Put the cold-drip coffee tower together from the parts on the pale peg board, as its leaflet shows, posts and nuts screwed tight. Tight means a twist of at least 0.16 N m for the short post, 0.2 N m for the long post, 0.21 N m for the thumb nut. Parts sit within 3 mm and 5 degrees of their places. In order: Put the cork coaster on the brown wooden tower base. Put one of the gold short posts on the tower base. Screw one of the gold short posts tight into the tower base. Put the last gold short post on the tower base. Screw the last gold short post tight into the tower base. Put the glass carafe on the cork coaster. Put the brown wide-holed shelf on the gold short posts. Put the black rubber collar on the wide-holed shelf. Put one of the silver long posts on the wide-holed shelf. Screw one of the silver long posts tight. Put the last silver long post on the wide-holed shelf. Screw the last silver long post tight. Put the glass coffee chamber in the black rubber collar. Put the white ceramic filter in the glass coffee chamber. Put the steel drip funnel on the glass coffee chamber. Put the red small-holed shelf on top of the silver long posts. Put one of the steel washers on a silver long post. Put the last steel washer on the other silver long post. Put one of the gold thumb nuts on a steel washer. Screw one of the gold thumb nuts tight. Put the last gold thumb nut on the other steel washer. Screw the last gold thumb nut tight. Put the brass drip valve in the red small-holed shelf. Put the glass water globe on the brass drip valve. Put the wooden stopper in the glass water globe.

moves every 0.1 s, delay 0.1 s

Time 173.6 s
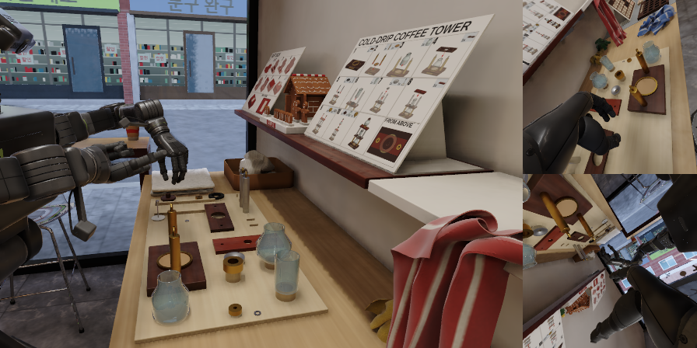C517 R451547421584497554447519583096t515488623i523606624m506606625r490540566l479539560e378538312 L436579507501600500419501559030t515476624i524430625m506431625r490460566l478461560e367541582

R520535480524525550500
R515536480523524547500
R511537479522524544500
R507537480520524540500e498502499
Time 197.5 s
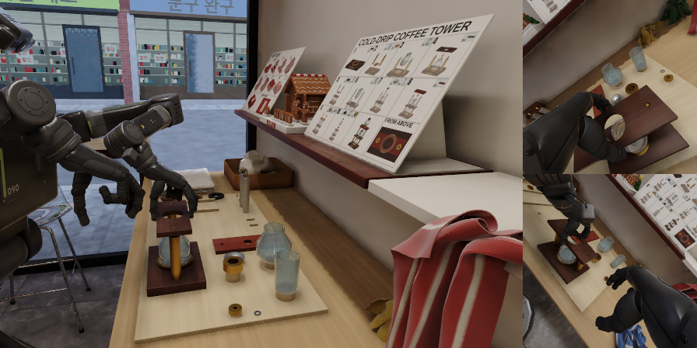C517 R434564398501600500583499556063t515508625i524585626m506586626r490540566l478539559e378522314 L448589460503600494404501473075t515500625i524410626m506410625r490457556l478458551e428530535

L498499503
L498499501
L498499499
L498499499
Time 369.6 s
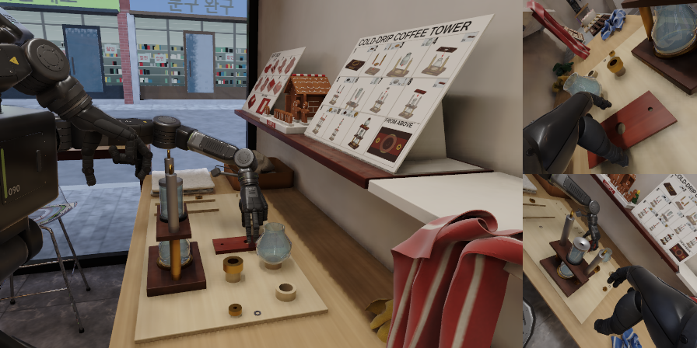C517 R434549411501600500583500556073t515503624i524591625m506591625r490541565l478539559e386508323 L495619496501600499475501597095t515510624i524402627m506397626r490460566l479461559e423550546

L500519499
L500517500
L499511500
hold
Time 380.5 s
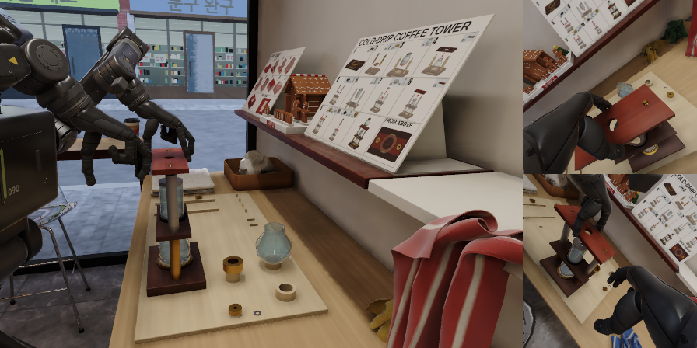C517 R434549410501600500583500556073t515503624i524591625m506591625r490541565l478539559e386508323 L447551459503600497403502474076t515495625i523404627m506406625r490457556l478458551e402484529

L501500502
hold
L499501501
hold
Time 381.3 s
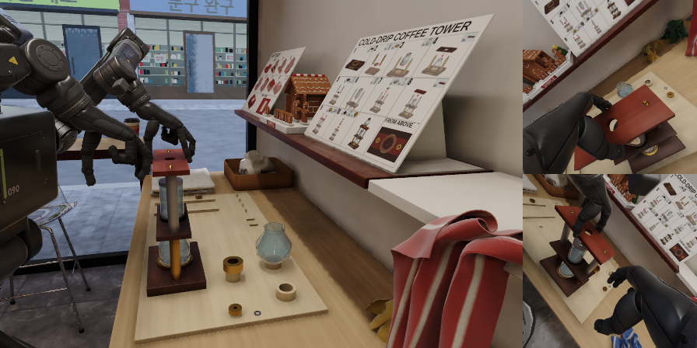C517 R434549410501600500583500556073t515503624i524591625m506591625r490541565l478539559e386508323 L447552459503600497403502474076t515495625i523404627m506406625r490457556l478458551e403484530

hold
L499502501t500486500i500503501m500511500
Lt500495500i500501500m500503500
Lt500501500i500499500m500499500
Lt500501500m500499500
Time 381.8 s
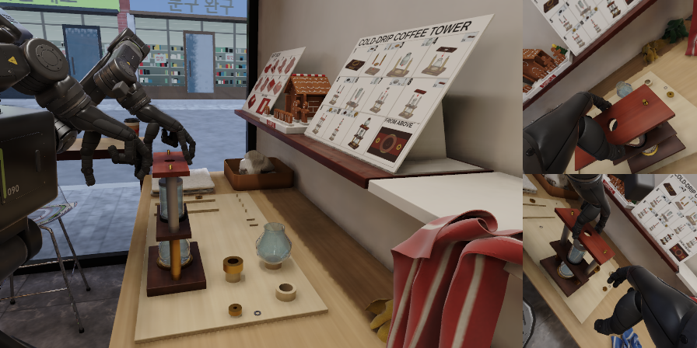C517 R434549410501600500583500556073t515503624i524591625m506591625r490541565l478539559e386508323 L447553459503600496403502474078t515497624i523403627m506405625r490457556l478458551e403485530

Lt500501500i500498499m500498500
Lt500501500m500497500
Lt500507500i500498499m500494500r500501501l500501501
Lt501512499i500494498r500500503
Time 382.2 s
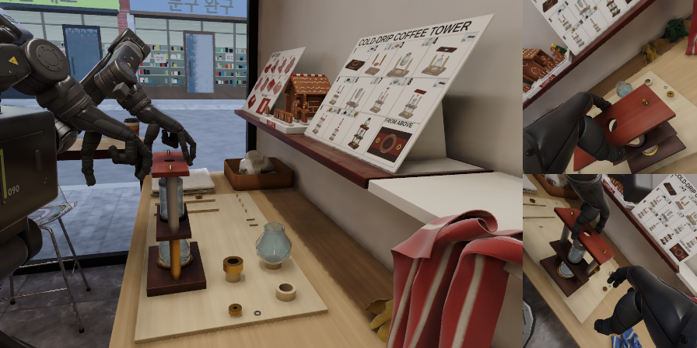C517 R434549410501600500583500556073t515503624i524591625m506591625r490541565l478539559e386508323 L447554459503600497403502474083t515501624i523404627m506401625r490457556l478458551e403485530

Li501490497r500501504l501502505
Lt500504500i501489496r500501503l501501504
L500497500i501492497m500499500r500503504
L500487500t500498501i500497499r500502504l500501504
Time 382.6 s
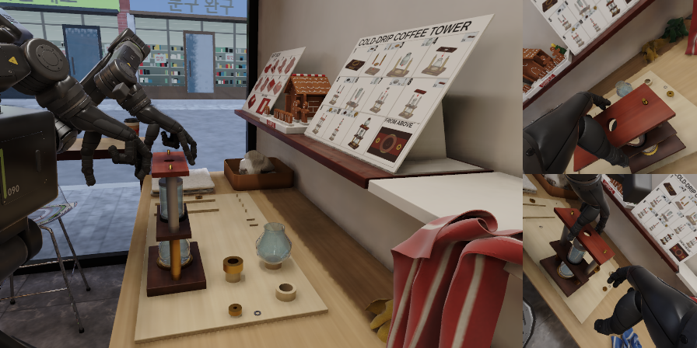C517 R434549410501600500583500556073t515503624i524591625m506591625r490541565l478539559e386508323 L447554459503600497403502474096t515510624i524396625m506398625r490459561l478460555e403485529

L499476501r500502503l500501504e490494503
L499476501499500500500r500500502e490494503
L499483501r500500502e494496502
L500491501i500501500
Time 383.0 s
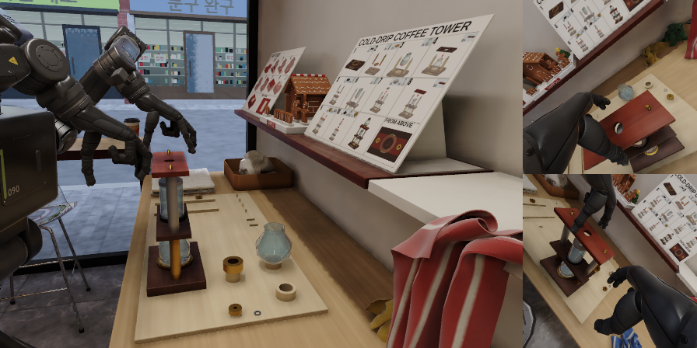C517 R434549410501600500583499556073t515503624i524591625m506591625r490541565l478539559e386508323 L447545459503600496403501474096t515508624i524394624m506398625r490460565l478461559e400483530

L500495501i500503501r500499501
Li500503501
hold
L499499501
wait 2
Rt500498500i499502500m500494499
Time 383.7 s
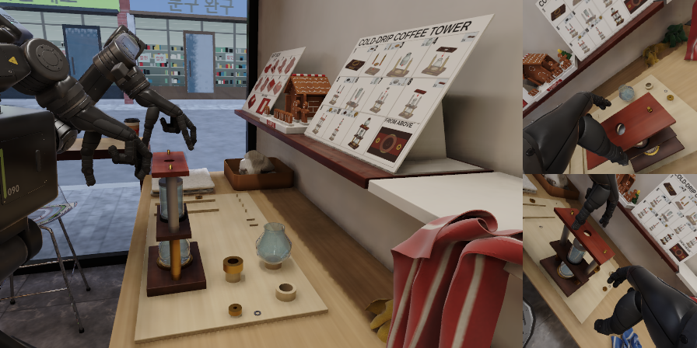C517 R434549410501600500583500556073t515503624i524591625m506591625r490541565l478539559e386508323 L447544459503600496403501474095t515508624i523399626m506398625r490460566l478461559e400482531

Rt500494501i496507501m499475491
Rt500489500i493512500m499460473
Rt500488498i493511498m500464457
Rt500491498m502480465
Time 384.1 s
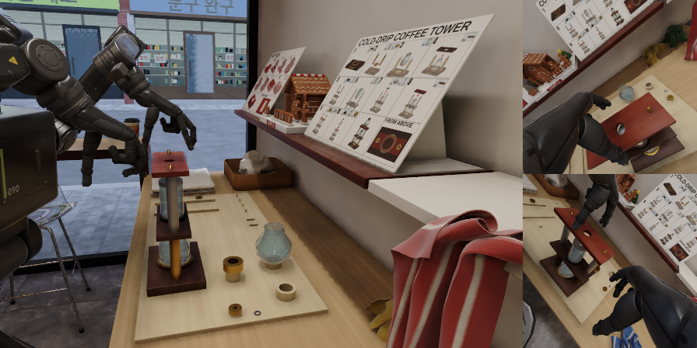C517 R434549410501600500583500556069t515492624i517603625m505550597r490541565l478539559e386508323 L447544459503600496403501474095t515508624i523399626m506398625r490460566l478461559e400482531

Ri498503499
Rm500498493
Rm500500495
R501501501t500503501i499492502m500500496 L499499503
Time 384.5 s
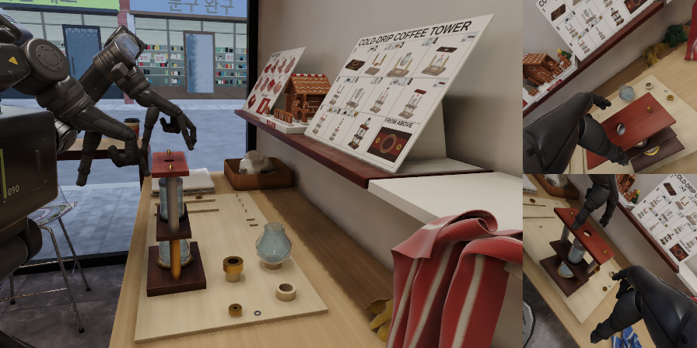C517 R434549410501600500583500556072t515487623i515606624m506544576r490541565l478539559e386508323 L447544459503600496403501474095t515508624i523399626m506398625r490460566l478461559e400482531

R509508501500498500500t500508502i499488502 L495498515501504500500
R519518502500495500500t500511501i500489501 L492497530501508500500
R532529503500492500500t500511501i500489495 L489496547501512500500
R541538504500490500500t500509498i500490490 L487496559501516501500e476540568
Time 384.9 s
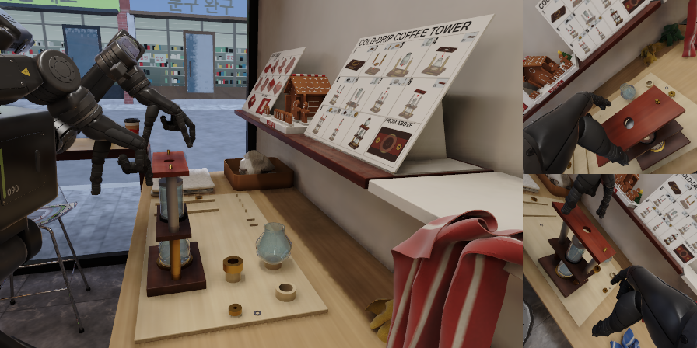C517 R442557410501600500579500561053t515499625i515590625m506544574r490541565l478539559e391512324 L444543471502600497401502485095t515508624i523399626m506398625r490460566l478461559e395488545

R544542505500489500500t500509493i501488484 L486497564502517501500
R544544505500488499500t500511486i501489487e528519512 L486499565502517501500
R544544503500488499500t501511484i502490492e528521513 L486501561502516500500
R543542501500489499500t501511489i501490498e528523515 L487506552502515500500e469557537
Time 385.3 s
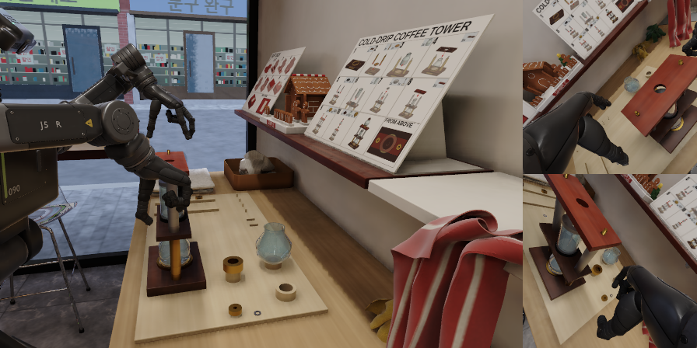C517 R462575413500600499567500574031t516513612i516575608m506544574r490541565l478539559e403520329 L438543498501600499400501510095t515508624i523399626m506398625r490460566l478461559e380511571

R544543500501489499500t501512495i501495500e528525516 L490514533502510501500
R546544500501489499500t501508499i500499500 L494520515
R546543501500489499500t500504498i501493498m500500499 L498513502501501500500
R547542501500489499500t500497500i500498500m501500500
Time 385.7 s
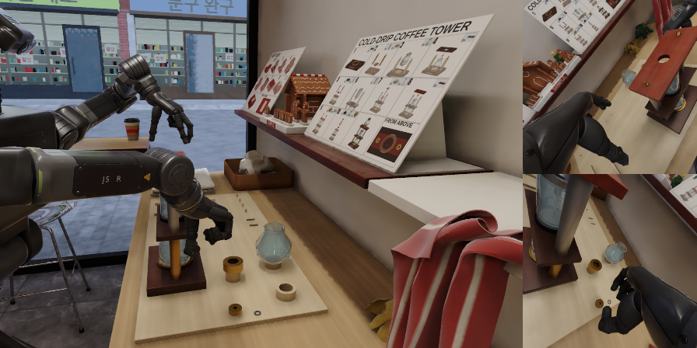C517 R481594413500600499554500584017t517524607i517568607m506544574r490541565l478539559e415533338 L436549507501600500402501519095t515508624i523399626m506398625r490460566l478461559e374524578

R547543502501489499500t500500499
R546543503501489499500t500503499i500497499
R539542503500490499500t501512497i502490496m500500497r500500498l501500498
R530538502500492499500t500501500i500501500m499500500r500500501l501500500e517530543
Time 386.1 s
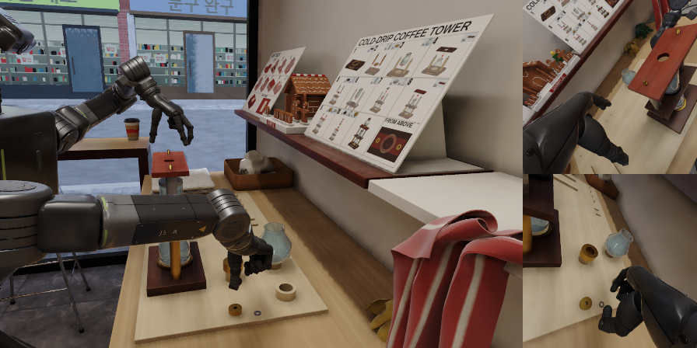C517 R500613415500600500540500592011t517527605i518563606m507544573r490541565l479539559e426550354 L436549507501600500402501519095t515508624i523399626m506398625r490460566l478461559e374524578

R517530501500495499500t500499502i499505502
R505521500t500496502
R499513499m500500501
R499505498i500501500
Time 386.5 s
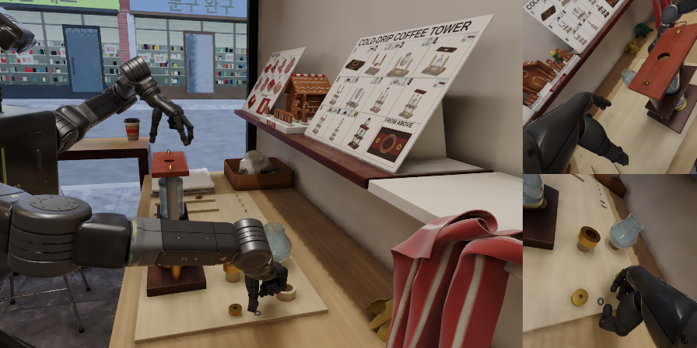C517 R504623415500600500536500593014t517526607i517567608m506543574r490541566l479539559e429557362 L436549507501600500402501519095t515508624i523399626m506398625r490460566l478461559e374523578

R500500499
hold
hold
hold
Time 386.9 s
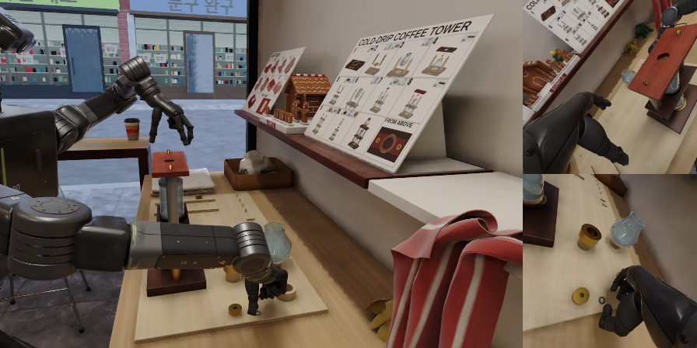C517 R504624415501600500536500593015t517526607i517568608m506543574r490541566l479539559e429558363 L436549507501600500402501519095t515508624i523399626m506398625r490460566l478461559e374523578

hold
hold
R498498499
L499499498
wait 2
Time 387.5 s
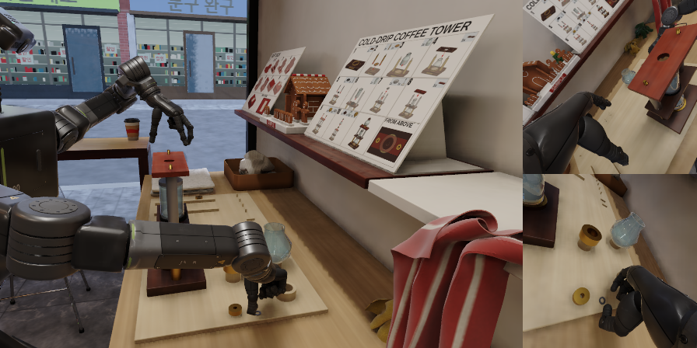C517 R504624415501600500536500593015t517526607i517568608m506543574r490541566l479539559e429557362 L436549507501600500402501519095t515508624i523399626m506398625r490460566l478461559e374523578

hold
R499506499
R499514499
R499517499
R499515499
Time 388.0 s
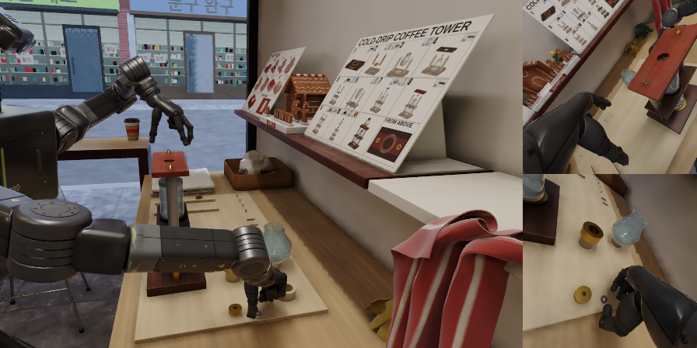C517 R504628415501600500536500593015t517526607i517568608m506543574r490541566l479539559e429561364 L436549507501600500402501519095t515508624i523399626m506398625r490460566l478461559e374523578

R499508499
hold
hold
Rt500503500i500498501
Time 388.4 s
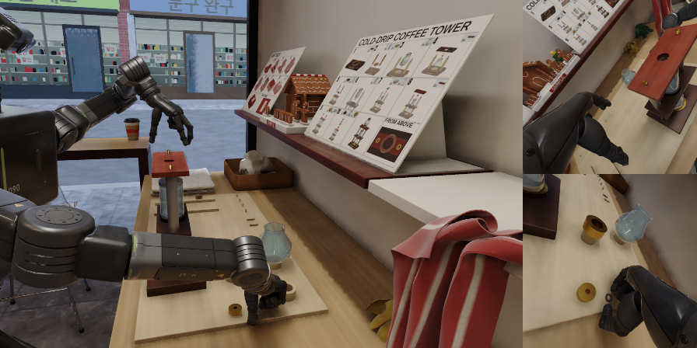C517 R504630415501600500536500593015t517526606i517568607m506543574r490541566l479539559e428562364 L436549507501600500402501519095t515508624i523399626m506398625r490460566l478461559e374523578

Rt500505500i500496501
hold
Ri500496501
R498502498i500496500
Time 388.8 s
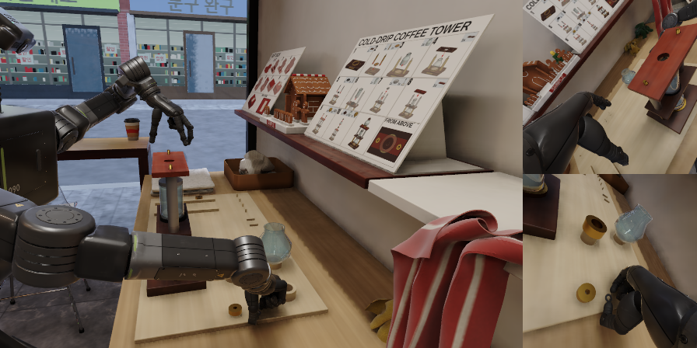C517 R504630415501600500536499593007t517531606i518563607m506543574r490541566l479539559e429562364 L436550507501600500402501519095t515508624i523399626m506398625r490460566l478461559e374523578

Rt500501500i500496500
Rt500502500i500496501
Rt500503500i500496501
Rt500503500i500496501
Rt500503500i500495500
Rt500503500
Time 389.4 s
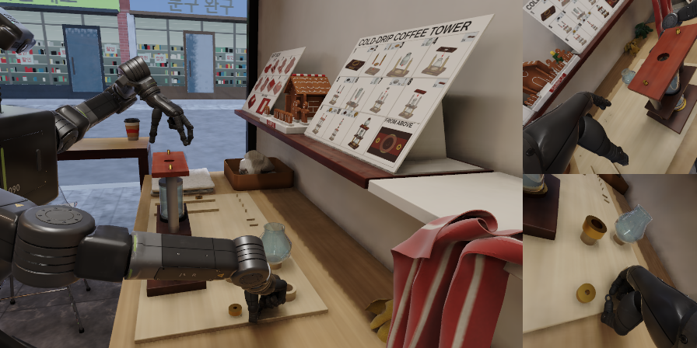C517 R504630415501600500536499593003t517534606i518559608m506543574r490541566l479539559e428562364 L436549507501600500402501519095t515508624i523399626m506398625r490460566l478461559e374523578

Rt500500499i500498499m500500499r500500499
Rt501502498i501497498m500500497r500500497l500500498
hold
Rt501504498i501496499m500500497r500500497l500500497
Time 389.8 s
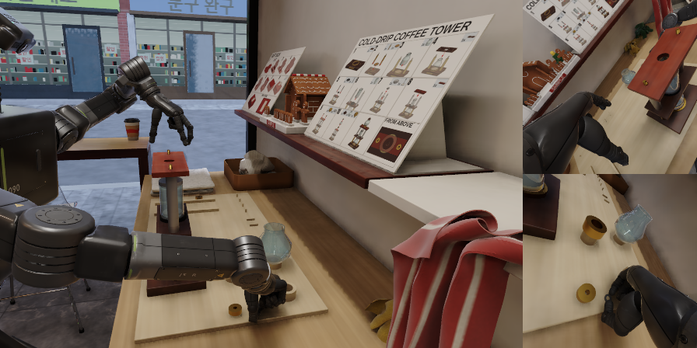C517 R504630415501600500536499593003t517533606i519559607m506543572r490541564l479540558e428562364 L436549507501600500402501519095t515508624i523399626m506398625r490460566l478461559e374523578

R498499498m500500497r500500497
R498496498i500496499m500500497r500500497l500500498
R499492499m500500497r500500497l500501498
R499488499
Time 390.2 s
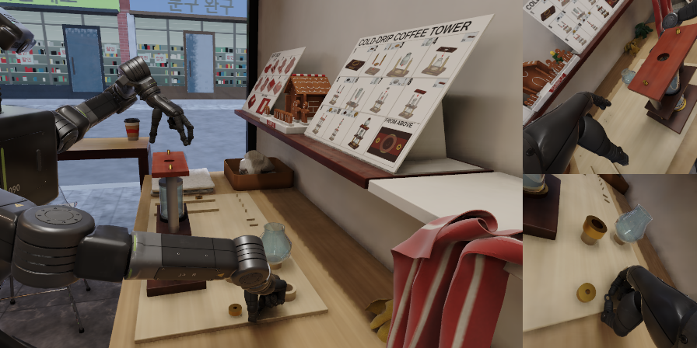C517 R504630415501600500536500593003t518534606i518559608m506543569r490540561l479540555e428561364 L436550507501600500402501519095t515508624i523399626m506398625r490460566l478461559e374523578

R499486499m500500497r500501498l500501498
R499487499
hold
R499497499m500501499r499501498l500500499
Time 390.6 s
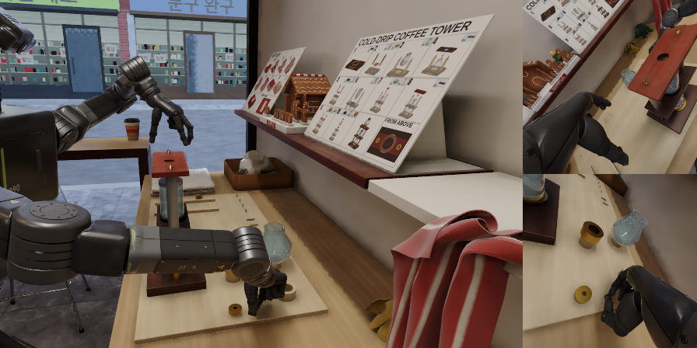C517 R504625415501600500536500593003t518534606i518559608m506544565r490541559l478541553e428559362 L436549507501600500402501519095t515508624i523399626m506398625r490460566l478461559e374523578

hold
hold
R498484500e501489496
R498469500e501480492
R499459500e499476491
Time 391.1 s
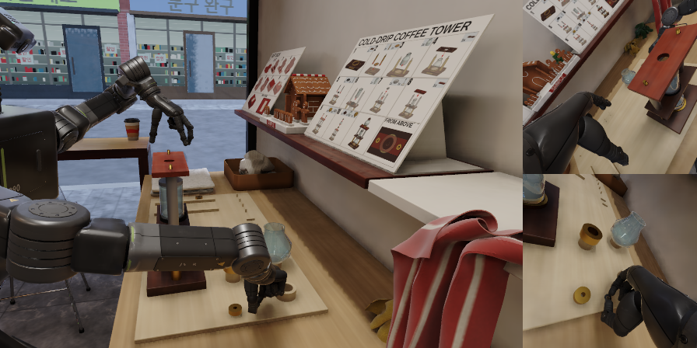C517 R504620415501600500536500593003t518534606i518559608m506544565r490542557l478541552e429554360 L436550507501600500402501519095t515508624i523399626m506398625r490460566l478461559e374523578

R497457501501500500500e499477492
R495455502
R491455502502500500500t500502499i501497498r500500501
R485456505503500499500i501497499m500500502r500500502l501500501
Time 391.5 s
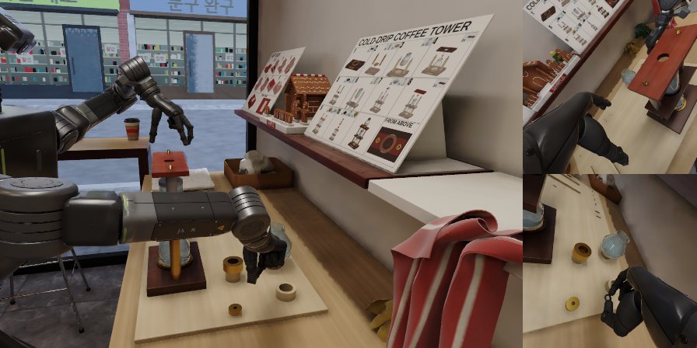C517 R503602416501600501536499593003t518534606i518559608m506544565r490542557l478541552e427545356 L436549507501600500402501519095t515508624i523399626m506398625r490460566l478461559e374523578

R481457507503500499500l501500502e491477483
R478458509504500499500m500500502r500500502e491477484
R476460510505500499500
R473464510505500499500
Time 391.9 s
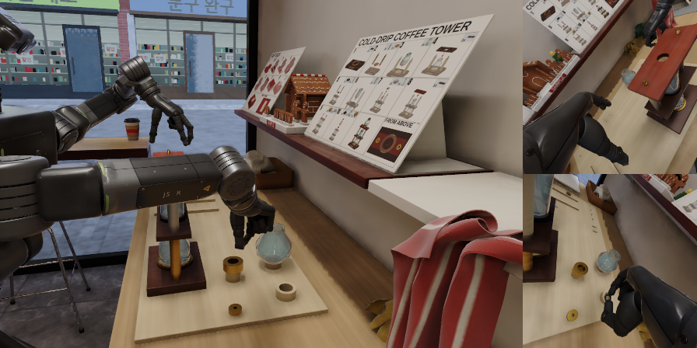C517 R495584419503600506536493593003t518534606i519558608m506544567r490542560l479541554e423536348 L436550507501600500402501519095t515508624i523399626m506398625r490460566l478461559e374523578

R471464511505500498500
R470466511505500498500
R470466511505500498500e487485486
R471465512505500499500e488484489
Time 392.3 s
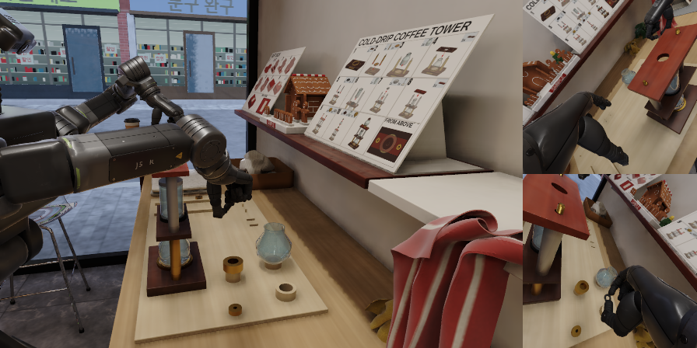C517 R483570424506599513536486592003t518534606i519558608m506544567r490542560l479541554e417529341 L436549507501600500402501519095t515508624i523399626m506398625r490460566l478461559e374523578

R470464513506499499500i500497498e489484490 L499499499
R470465513506499498500
R471466513505500498500
R470465513505500499500
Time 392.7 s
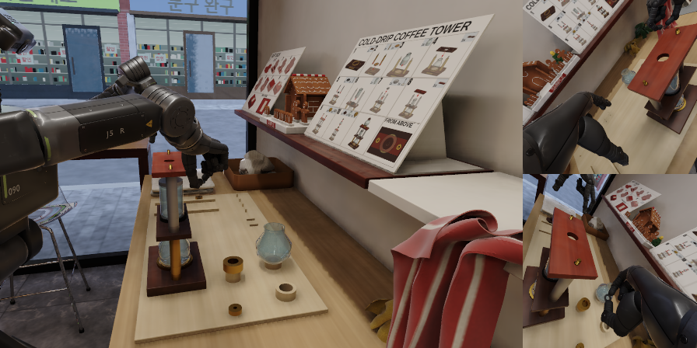C517 R471555431509597521535477591003t518534606i518558608m506544567r490542560l479541554e412523337 L436549507501600500402501519095t515508624i523399626m506398625r490460566l478461559e374523578

R470466513505500499500
R470469512506500498500e489484496
R471476512505500498500
R478495508504500499500m500499501
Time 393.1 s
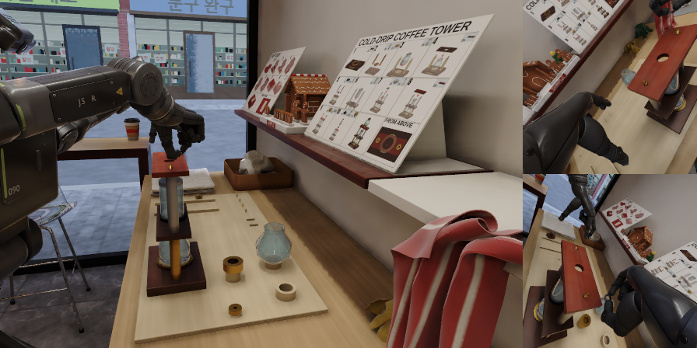C517 R458541437512595528535470589003t518534606i518558608m506544567r490542560l479541554e407517335 L436549507501600500402501519095t515508624i523399626m506398625r490460566l478461559e374523578

R488514505l500499501
R495522501
R499519500 L500499499
R500513499
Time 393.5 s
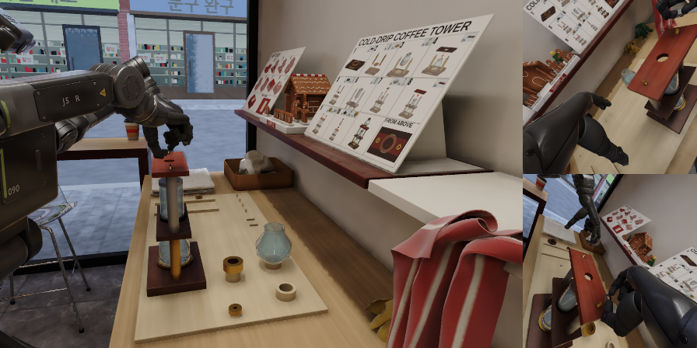C517 R454546439512595530535467588003t518534606i518558608m506543568r490542560l478540555e407519333 L436549507501600500402501519095t515508624i523399626m506398625r490460566l478461559e374523578

R499506499
hold
hold
hold
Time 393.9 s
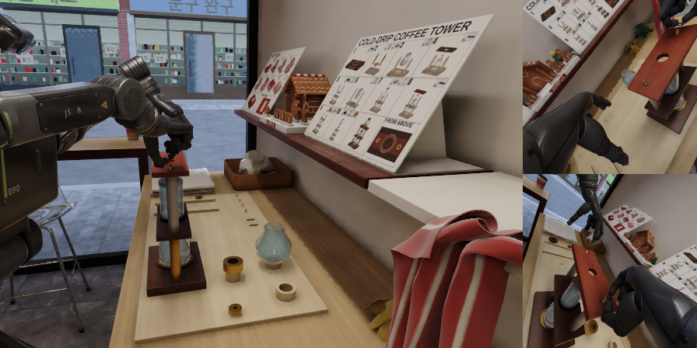C517 R454549439512595530535467588003t518534606i518558608m506543568r490542560l478540555e407520333 L436549507501600500402501519095t515508624i523399626m506398625r490460566l478461559e374523578

R501501500
R501503501
R500504501
R499504500
R500503499
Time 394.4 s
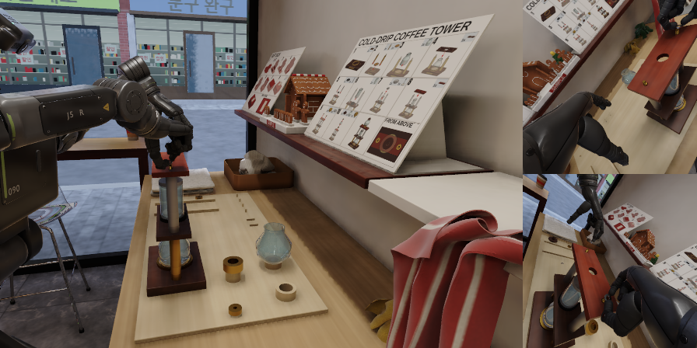C517 R454551439512595530535467588003t518534606i518558608m506543568r490542560l478540555e408521333 L436549507501600500402501519095t515508624i523399626m506398625r490460566l478461559e374523578

R500502498
hold
R499500500
R500501501t499501500
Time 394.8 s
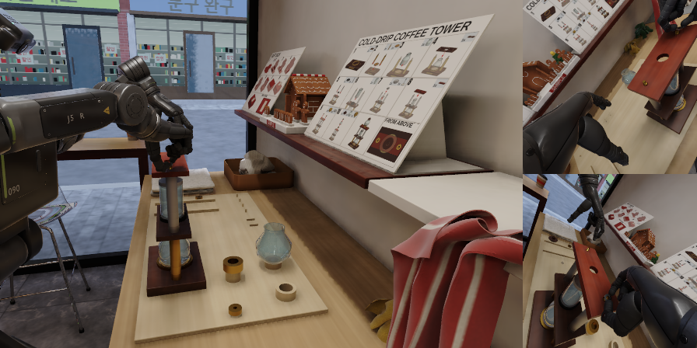C517 R454552439512595530535467588003t518534606i518558608m506543568r490542560l478540555e408521333 L436549507501600500402501519095t515508624i523399626m506398625r490460566l478461559e374523578

R501501502
R501501503
R501501503
R501501503t500503498l501500499
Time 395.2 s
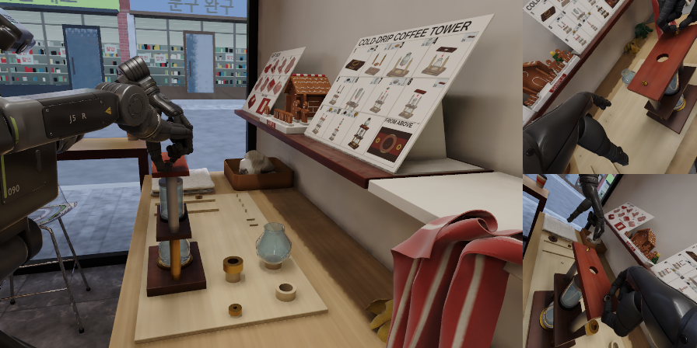C517 R455552440512595530535467588003t517533607i519557607m506543568r490542560l478540555e409521334 L436549507501600500402501519095t515508624i523399626m506398625r490460566l478461559e374523578

Rt500504498m500501499
R500499501496500501500r500500499l500501499
R500500501492500503500i500497499m500501498l500501499e504486511
R499500501489500504500t500505497r500500498l500501499
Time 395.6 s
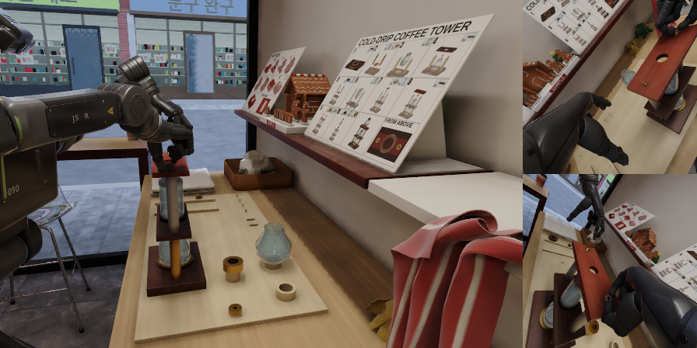C517 R455553440511596526535471589003t517533607i519557607m506544567r490542560l478540554e410519336 L436549507501600500402501519095t515508624i523399626m506398625r490460566l478461559e374523578

R499501500488500504500
R499501500488500504500m500500499l500500499
R499500499489500504500
hold
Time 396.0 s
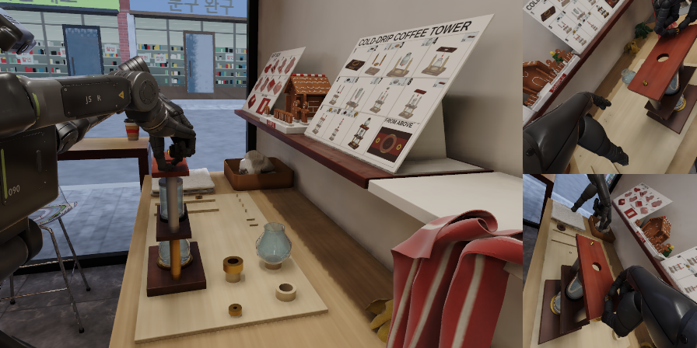C517 R455553440505599510536489593003t517533607i518558607m506545565r490542558l478541553e412513343 L436549507501600500402501519095t515508624i523399626m506398625r490460566l478461559e374523578

R499499499
hold
hold
Rt500502499i500498500
Rt500499500i500499500
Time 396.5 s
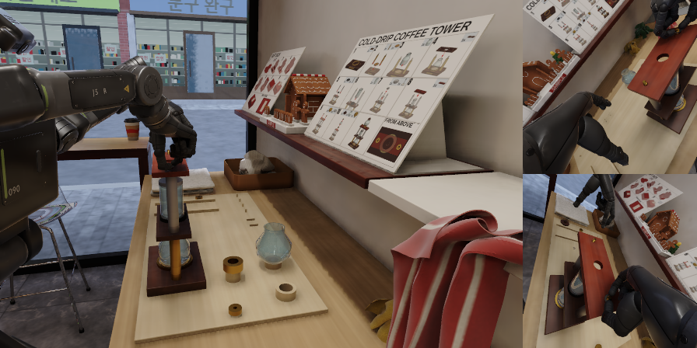C517 R455553440503600507536492593003t517533607i518558607m506545565r490542558l478541553e413513343 L436549507501600500402501519095t515508624i523399626m506398625r490460566l478461559e374523578

Ri500501500
Rt500498500i500502500
Rt500497500i499504500
Rt500496500i499507500m500499504r500499504l500500502
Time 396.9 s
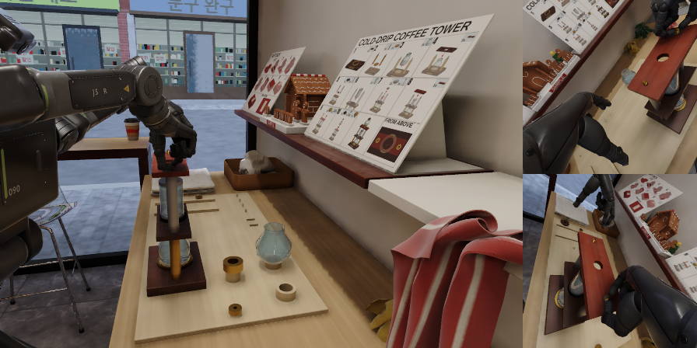C517 R455553440503600507536492593005t517532607i518559608m506545565r490542558l478541553e413513343 L436549507501600500402501519095t515508624i523399626m506398625r490460566l478461559e374523578

Rm500499507l500500503
Rm500499507l500499503
Rt501500500m500500505r500500502l500500503
Rr500500502
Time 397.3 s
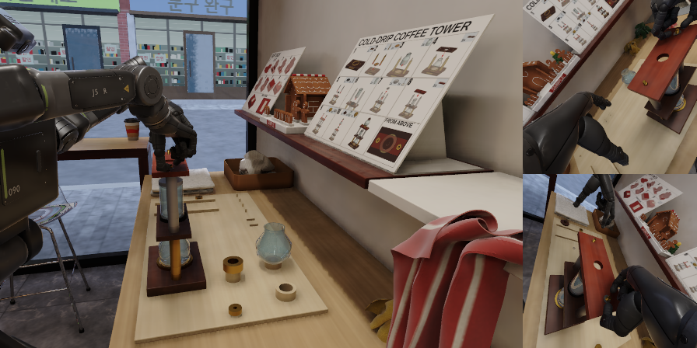C517 R455553440503600507536492593011t517528607i517565608m506543572r490541562l478540556e413513343 L436549507501600500402501519095t515508624i523399626m506398625r490460566l478461559e374523578

R499495499r500500502l501500502
R500486499m500500501r500500502
R500481500r500500502
R499482500l500499501
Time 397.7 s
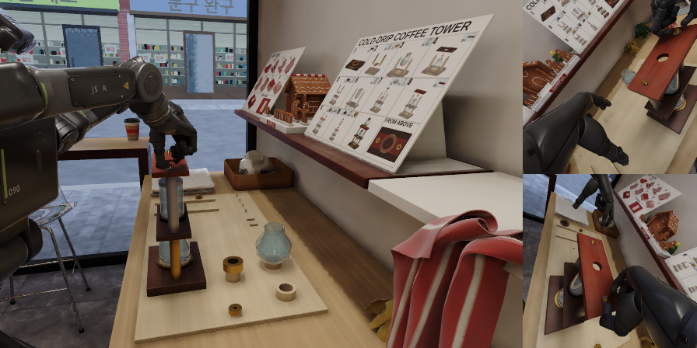C517 R455550440504600507537492593011t518528607i517566608m506543574r490541564l478540558e412511344 L436549507501600500402501519095t515508624i523399626m506398625r490460566l478461559e374523578

R498487499
R498493498
R499496498r500500501l501500501
hold
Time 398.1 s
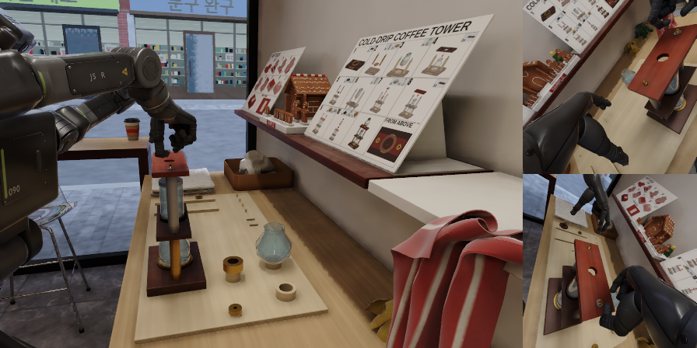C517 R454546440503600507536492593011t518528607i517566608m506543574r490541565l478539559e412510344 L436549507501600500402501519095t515508624i523399626m506398625r490460566l478461559e374523578

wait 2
Lm500501500
Lt500501500i498498499m499515499
Lt500503499i495496498m498539486
Lt500503499i493495498m499552464
